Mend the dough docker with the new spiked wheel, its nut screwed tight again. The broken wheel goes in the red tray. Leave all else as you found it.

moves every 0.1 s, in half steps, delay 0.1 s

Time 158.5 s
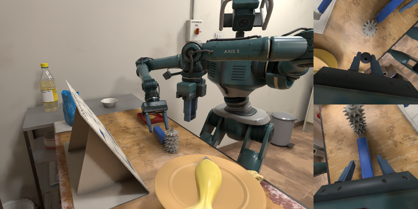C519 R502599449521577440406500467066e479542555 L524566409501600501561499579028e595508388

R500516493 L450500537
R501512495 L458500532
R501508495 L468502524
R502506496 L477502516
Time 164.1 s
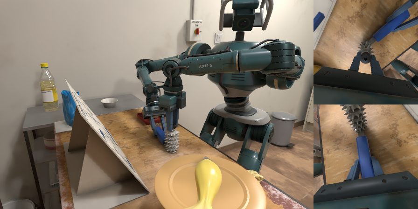C519 R503602447521577439406500467034e479544553 L513580418500600500559500581028e583515394

hold
hold
L500498500500504500500
L500498500500512500500
L500500500500520500500
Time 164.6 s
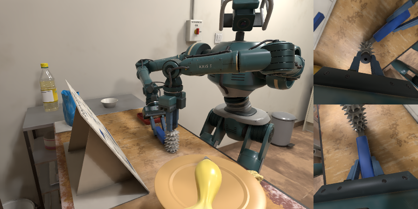C519 R503602447521577439406500467034e479544553 L513580418500600500560500580028e583515394

L500500500500528500500
L500500500500540500500
L500498500500548500500
L500500500500560500500e502502499
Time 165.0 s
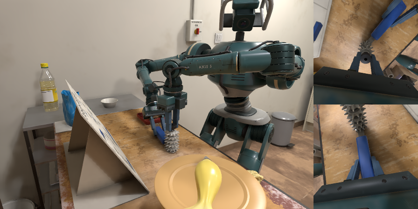C519 R503602447521577439406500467034e479544553 L513580418500600500577500563028e583517394

L500500500500570500500
L500500500500580500500
L500500500500586500500
L500498500500590500500e502504499
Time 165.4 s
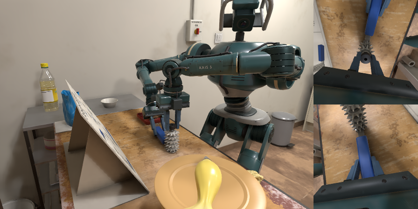C519 R503602447521577439406500467034e479544553 L513580418500600500599500516028e583518393

L500498500500590500500
L501498502500590500500
L501500502500592500500e501506497
L500500500500592500500
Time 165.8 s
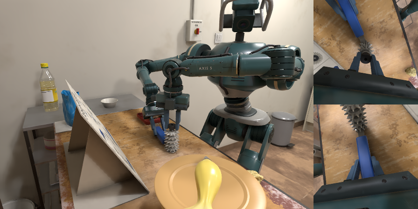C519 R503602447521577439406500467034e479544553 L513580418500600499588500453028e583519393

L500500500500590500500
L500500500502592499500
L500500500500592500500e500502500
L500500500500592500500
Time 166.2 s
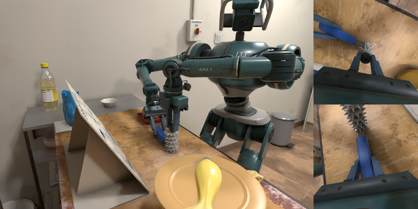C519 R503602447521577439406500467034e479544553 L513581418500600500549500413028e584521392

L500498500500592500500
L500498500500592500500
L500500500500592500500e500502500
L501500502500592500500
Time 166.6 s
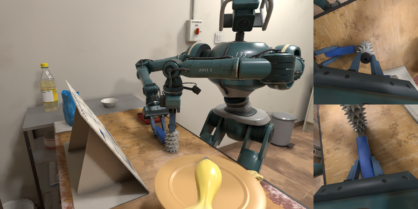C519 R503602447521577439406500467034e479544553 L513580418500600500477500403028e584522392

L498500501500590500500
L498500501500592500500
L498500501500592500500e498502501
L501500502500592500500
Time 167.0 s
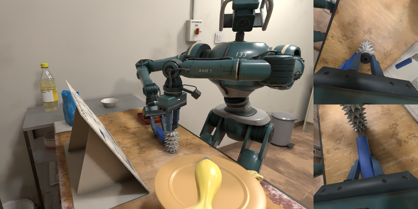C519 R503602447521577439405500467034e479544553 L513581418500600500422500437028e583523392

L501500502500590500500
L501500502500592500500
L498500501500594500500e498500501
L499498503500592500500
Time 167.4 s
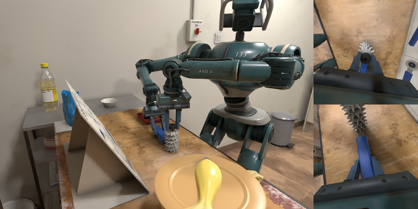C519 R503602447521577439406500467034e479544553 L513581418500600500400500497028e583524392

L501498502500592500500
L501500502500592500500
L501500502500592500500e500500500
L498500501500592500500
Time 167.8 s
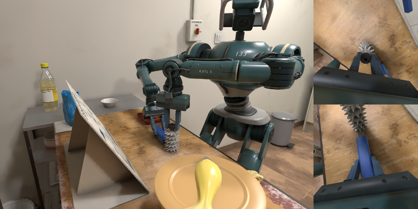C519 R503602447521577439406500467034e479544553 L513581418500600500420500559028e583525392

L498500501500590500500
L500500500500584500500
L500500500500576500500
L500500500500564500500e500498500
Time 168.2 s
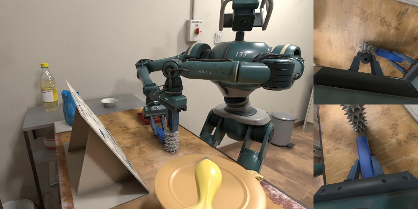C519 R503602447521577439406500467034e479544553 L513581418500600500469500595028e583526392

L500500500500556500500
L500500500500544500500
L501500502500534500500
L501498502500524500500
